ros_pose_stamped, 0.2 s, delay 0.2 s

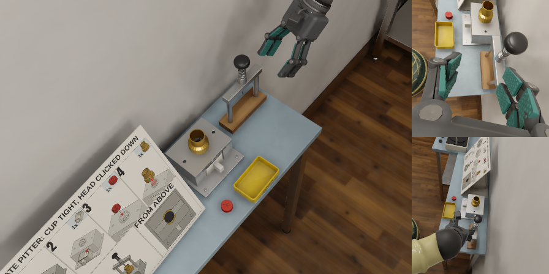R 732 10 218, -1 60 -80, 100 0 -1, 70. Camera 160 470 1118, 47 -20 -86, -52 -85 -9
pose: {position: {x: 0.7319, y: 0.0101, z: 0.2184}, orientation: {x: -0.672, y: -0.670, z: -0.220, w: 0.226}}
gripper: {position: 0.0698}

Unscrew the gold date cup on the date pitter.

pose: {position: {x: 0.6905, y: 0.0227, z: 0.2241}, orientation: {x: -0.755, y: -0.604, z: -0.197, w: 0.164}}
